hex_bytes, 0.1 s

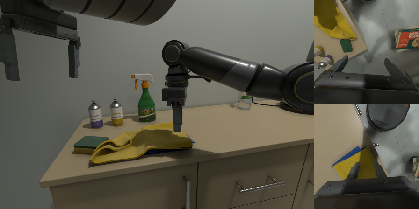R 57 199 440, 1 100 -4, -23 -4 -97, 44. L -226 20 324, -15 99 -4, -37 -9 -92, 110. Camera 286, -1 29 96, 100 4 0

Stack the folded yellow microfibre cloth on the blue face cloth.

7B280A7D87E17FF8F0990800800800800800800000
